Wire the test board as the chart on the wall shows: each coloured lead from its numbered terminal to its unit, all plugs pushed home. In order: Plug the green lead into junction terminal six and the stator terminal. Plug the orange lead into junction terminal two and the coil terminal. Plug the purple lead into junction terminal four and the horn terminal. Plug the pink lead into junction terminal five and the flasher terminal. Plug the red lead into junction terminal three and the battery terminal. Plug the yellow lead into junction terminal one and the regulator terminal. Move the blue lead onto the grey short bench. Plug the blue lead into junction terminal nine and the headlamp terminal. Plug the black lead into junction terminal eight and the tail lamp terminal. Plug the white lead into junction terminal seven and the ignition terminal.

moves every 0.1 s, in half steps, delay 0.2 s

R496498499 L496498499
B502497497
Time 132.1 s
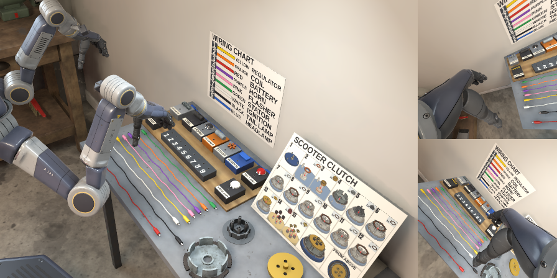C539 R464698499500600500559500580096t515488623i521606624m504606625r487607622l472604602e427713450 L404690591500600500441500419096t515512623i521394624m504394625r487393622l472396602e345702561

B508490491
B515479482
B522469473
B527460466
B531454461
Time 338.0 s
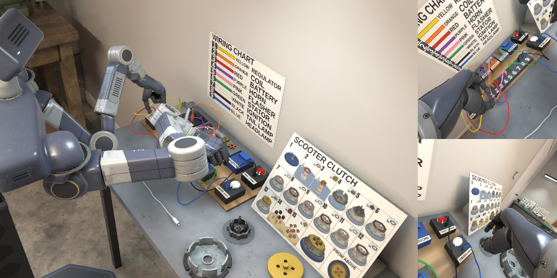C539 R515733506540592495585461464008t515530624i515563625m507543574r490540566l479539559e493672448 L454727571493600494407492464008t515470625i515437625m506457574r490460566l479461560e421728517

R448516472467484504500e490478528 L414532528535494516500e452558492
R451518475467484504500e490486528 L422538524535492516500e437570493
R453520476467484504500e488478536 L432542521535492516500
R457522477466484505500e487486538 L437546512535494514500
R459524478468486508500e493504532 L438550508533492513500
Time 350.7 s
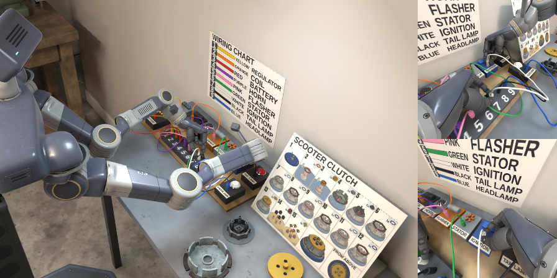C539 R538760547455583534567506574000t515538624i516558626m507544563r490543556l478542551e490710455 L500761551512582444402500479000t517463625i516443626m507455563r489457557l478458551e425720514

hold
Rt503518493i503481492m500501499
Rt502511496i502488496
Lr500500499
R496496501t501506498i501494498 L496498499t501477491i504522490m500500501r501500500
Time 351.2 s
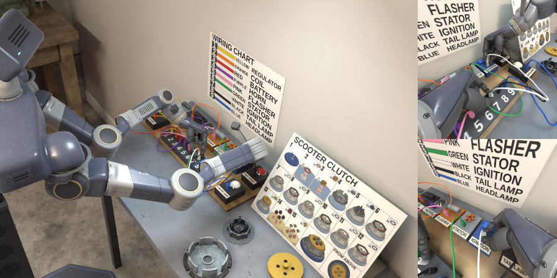C539 R538760547455583533567507574000t514537624i516558626m507545562r490543556l478542551e490710454 L500760551511583445402499479000t516463625i516443626m507455563r490457556l478458551e425720513

R496494501t500501500i500499500m500499501 Lt500489496i502510496m500502504r500500503l500500502
R496492501t500499500i500501500 L496496499t500502499i500498499m499501506r500503506l501501504
Rt501498500i500502500 Lt499506499i498495499m499500507r500502505l501502505
Rt501497499i500503499 Lt499507499i499495499m500500504r500501503
Rt501495500i499505499m500500502r500499502l500499502 Lt499506500i499495500m500500502r500500502
Rt501496500i499504499m500497504r500499504l500499503 Lt499504500i499498500m500500502r500500502l500500502
Ri500502500m500499507r500497505l501498506 Lm500500502r500500502
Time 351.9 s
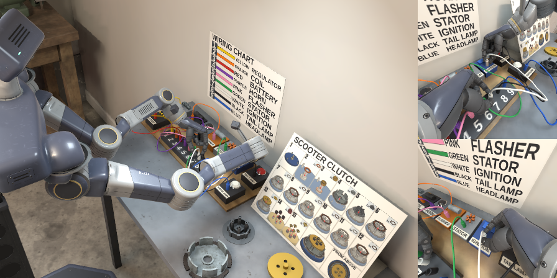C539 R538759547455583533567507574003t514534624i516560626m507545563r490543556l478542551e490709454 L500760550511583445402499479005t515467624i515439625m506456570r490459562l479460556e425720513

Rt501498500i500501500m499500504r500499506l500499503 Lt500503500i500499500m500500502r500500502l500500502
Rm499500503r500500504 L496492505m500500502r500500502
Rm500500502r500501504l500500502 L493482508t500502501
R499492497m500500502r500500502 L492464512l500501501e511480506
R502482494m500500502r500500502 L489446515e515472507
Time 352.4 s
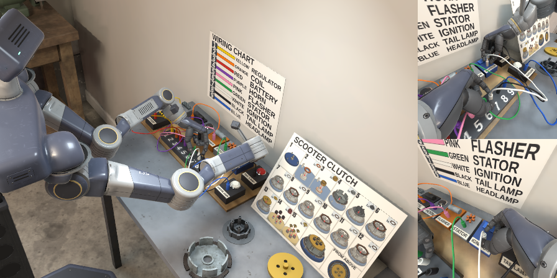C539 R538759547455583533567507574009t515530624i515564625m506543570r490541563l478540556e490709454 L500759551511583445402499479012t515473624i515436625m506456573r490459565l478460559e425719513

R506462489m500500502r500499501l500500501 L483428518t500499500e515470511
R509444486m500500502l500500501 L478416520t500498500e517464512
R509426480m500500502 L472412520
R505414474m500501502e512456477 L466416518t500498500
R497412465l501499501e512454464 L456424512
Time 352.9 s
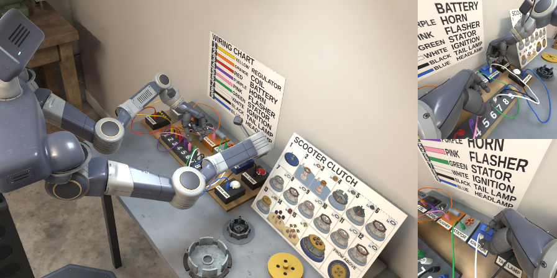C539 R540752545455583533567507574009t515529624i515564626m507543572r490540566l478540558e491706452 L497744555511583445402499479012t515473625i515435625m506456574r490459566l478461560e428713514

R492414455 L446432509
R485424446 L441448507
R478434440 L441462507
R474448438 L452476505
R473462442e493488441 L467486504
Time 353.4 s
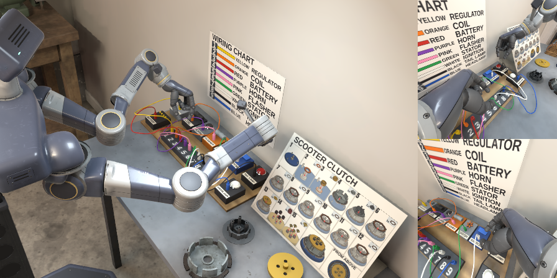C539 R540730534456583533567506574010t515529624i515564625m507543574r490540566l479539559e494696439 L485725558511583445402499479010t515471625i515435625m506456574r490459566l478461560e431706515

R478476454e491494453 L483494501
R484488467e493500470
R489494482e496500486 L496500501
hold
hold
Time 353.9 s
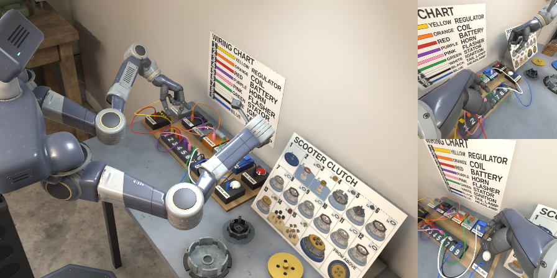C539 R534721520456583533567506574010t515529624i515564625m507544574r490540566l479539559e492694424 L478721559511583445402499479010t515471625i515435625m506456574r490459566l478461560e431706515

hold
hold
R496498501
hold
hold
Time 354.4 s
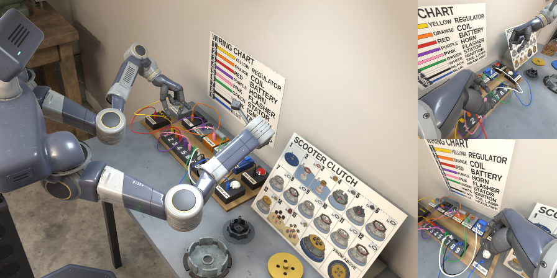C539 R534721519455583533567507574010t515529624i515564625m507544574r490540566l479539559e492693423 L477721559511582445402499479010t515471625i515435625m506456574r490459566l478461560e431705515

hold
hold
hold
hold
hold
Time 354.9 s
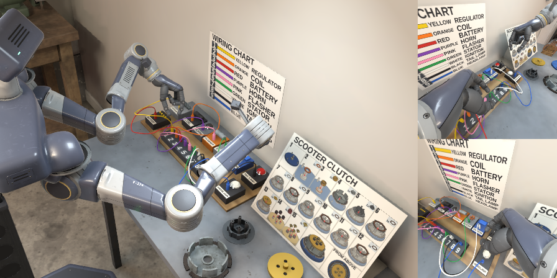C539 R534721519455583533567507574010t515529624i515564625m507544574r490540566l479539559e492693423 L477721559511582445402499479010t515471625i515435625m506456574r490459566l478461560e431705515

done
